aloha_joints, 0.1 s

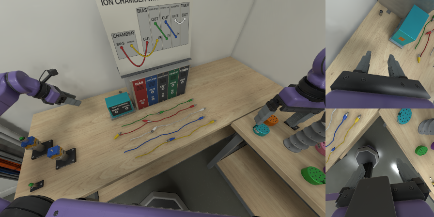R joints 170 75 35 119 -19 -128 84, 383 -342 270, 0 0 -100, 0 -100 0, 94. L joints 153 92 32 93 84 80 -59, 521 487 151, 43 -32 -85, -58 -81 0, 49. Torso joints 742. Base. Camera 128 7 604, 64 5 -77, 8 -100 0
[2.665, 1.603, 0.555, 1.630, 1.473, 1.402, -1.033, 0.52, 2.964, 1.304, 0.604, 2.084, -0.327, -2.240, 1.466, 1.00, 0.742, 0.000, 0.000, 0.000]

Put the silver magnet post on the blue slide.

[2.673, 1.621, 0.564, 1.639, 1.451, 1.419, -1.034, 0.52, 2.983, 1.314, 0.598, 2.096, -0.316, -2.256, 1.485, 1.00, 0.742, 0.024, -0.001, -0.076]
